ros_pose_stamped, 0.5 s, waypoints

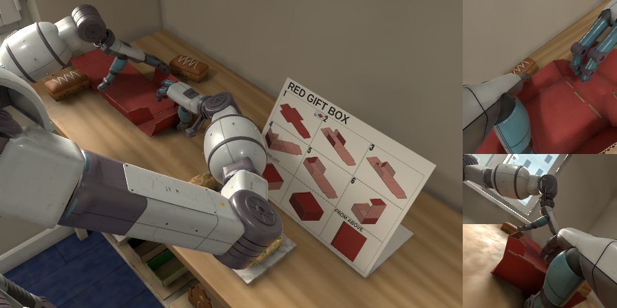R 642 105 51, 9 57 -82, 12 81 58, 87, tips 21 4 153, 30 112 155, 6 112 154. L 649 288 62, -12 2 -99, -97 22 13, 119, tips 3 36 137, 37 -176 120, 7 -193 121. Base. Camera -119 -759 938, 56 46 -68, 64 -77 0
right_pose: {position: {x: 0.6420, y: 0.1048, z: 0.0511}, orientation: {x: 0.073, y: 0.951, z: 0.301, w: 0.023}}
right_gripper: {position: 0.0871}
right_thumb: {thumb_x: 0.0213, thumb_y: 0.0043, thumb_z: 0.1534}
right_index: {index_x: 0.0295, index_y: 0.1119, index_z: 0.1546}
right_middle: {middle_x: 0.0061, middle_y: 0.1118, middle_z: 0.1542}
left_pose: {position: {x: 0.6491, y: 0.2880, z: 0.0620}, orientation: {x: 0.623, y: -0.780, z: -0.047, w: 0.042}}
left_gripper: {position: 0.1190}
left_thumb: {thumb_x: 0.0028, thumb_y: 0.0360, thumb_z: 0.1372}
left_index: {index_x: 0.0372, index_y: -0.1762, index_z: 0.1203}
left_middle: {middle_x: 0.0066, middle_y: -0.1929, middle_z: 0.1211}
base: {forward: 0.0000, left: 0.0000, turn_left: 0.000}

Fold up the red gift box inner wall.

right_pose: {position: {x: 0.6419, y: 0.1049, z: 0.0503}, orientation: {x: 0.073, y: 0.950, z: 0.302, w: 0.023}}
right_gripper: {position: 0.0885}
right_thumb: {thumb_x: 0.0213, thumb_y: 0.0024, thumb_z: 0.1524}
right_middle: {middle_x: 0.0061, middle_y: 0.1116, middle_z: 0.1542}
left_pose: {position: {x: 0.6489, y: 0.2880, z: 0.0617}, orientation: {x: 0.623, y: -0.780, z: -0.048, w: 0.043}}
left_thumb: {thumb_x: -0.0047, thumb_y: 0.0303, thumb_z: 0.1396}
left_index: {index_x: 0.0372, index_y: -0.1774, index_z: 0.1191}
left_middle: {middle_x: 0.0054, middle_y: -0.1821, middle_z: 0.1349}
